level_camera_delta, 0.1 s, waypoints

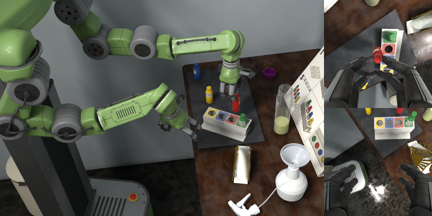R -61 1190 1101, 18 93 32, 87 0 -49, 100, tips 18 -58 146, 18 58 146, -18 58 147, -18 -58 147. L 135 1214 1286, 0 100 0, -49 0 -87, 13, tips 18 14 146, 18 -15 146, -18 -6 143, -18 6 143. Base. Camera 1358, -8 70 71, 99 11 0

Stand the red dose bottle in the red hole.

R500500499501500500501i500500500m500500500r500500500 L489503474500500501487t500490496i500517494m500507497r500493497 B500500500
